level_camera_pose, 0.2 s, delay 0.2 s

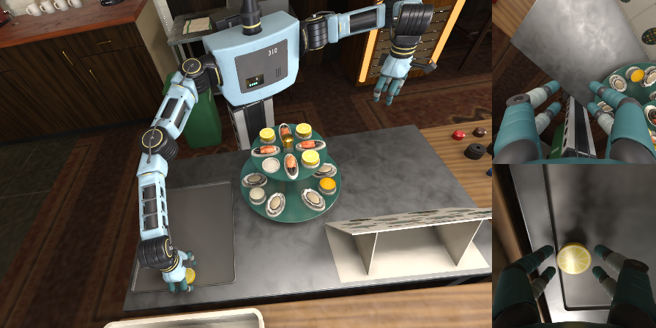R -313 788 216, 0 100 0, -2 0 100, 57, tips 19 -37 131, 19 37 131, -19 37 131, -19 -37 132. L 375 521 661, 0 100 0, -65 0 -76, 41, tips 18 29 131, 19 -28 132, -19 -28 131, -19 29 131. Base. Camera 824, -12 77 63, 99 15 0
R422697304500600500498500600057t500500500i500500500m500500500r500500500 L594630415500600500435500424041t500500500i500500500m500500500r500500500 B500500500

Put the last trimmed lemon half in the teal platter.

R422698304500600500498500600056t500502501i500498500m500497500r500503500 Lr500499500
